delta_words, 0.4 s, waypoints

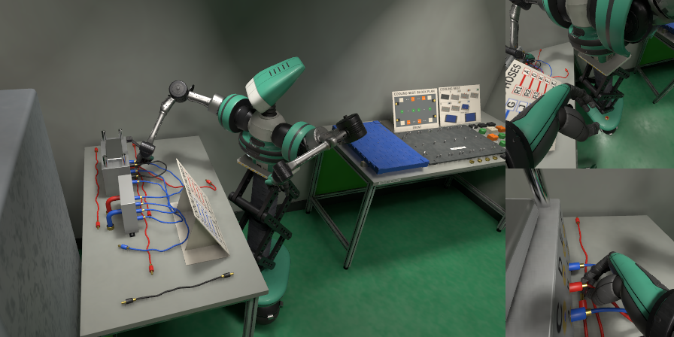R -542 1183 1709, -49 87 -3, 15 12 98, 3, tips 12 35 124, 25 51 126, 6 54 126, -10 42 56, -22 42 51. L 202 950 1251, 38 92 13, 50 -8 -86, 29, tips 15 -25 124, 24 -69 125, 7 -68 125, -10 -40 66, -21 -39 60. Base. Camera 2093, 4 56 83, 100 -8 0

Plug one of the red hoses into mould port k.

R left 2 down 2 near 1 tipaway 0 close 3t504515495i497491497m500491496r500500500l500500500 L left 3 near 1 tipaway 0 open 1t500500500i500500500m500499500r500500500l500499499 B500500500
